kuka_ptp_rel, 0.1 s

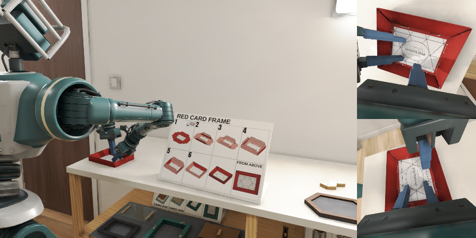R joints 81 22 -111 79 -56 34 -57, 492 32 817, -1 66 -75, 100 2 0, 35. L joints 81 26 -97 77 -88 68 -131, 525 87 829, 0 -20 -98, 1 98 -20, 0. Torso joints 376. Base. Camera -461 -854 1287, 85 48 -21, 50 -87 1

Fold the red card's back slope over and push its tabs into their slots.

R: GRIP(35.4)
